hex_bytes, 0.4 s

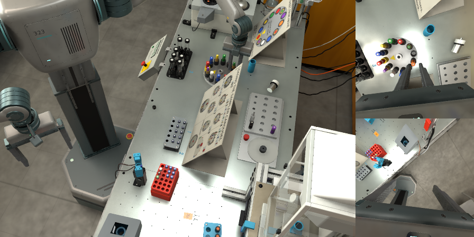R -412 949 505, 0 100 0, -90 0 -44, 128. L 267 1239 1122, 0 100 -1, 93 0 -36, 29. Base. Camera 2254, 0 83 56, 100 0 0

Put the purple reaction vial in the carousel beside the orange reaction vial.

8087FF803800800800000600BB25F17F77F97CDC53800800800
